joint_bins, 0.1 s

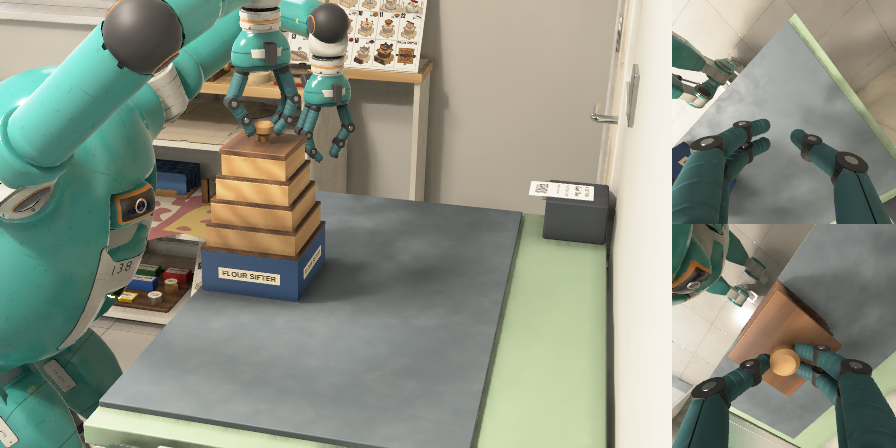R joints 155 48 -82 98 131 -94 44, 373 6 265, 1 1 -100, 76 65 1, 24, tips 0 -21 145, 12 19 146, -12 19 146. L joints 131 101 -85 124 -67 93 96, 394 307 133, 0 0 -100, 72 70 0, 21, tips 0 16 146, 12 -23 146, -12 -22 146. Torso joints 380. Base. Camera 832 -1354 688, -23 90 -38, 97 25 1

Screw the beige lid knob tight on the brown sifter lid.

128 127 129 127 128 127 167 17 128 128 128 128 128 128 128 128 128 128 128 128 128 128 128 128 42 128 128 128 128 128 128 128 128 128 128 128 128 128
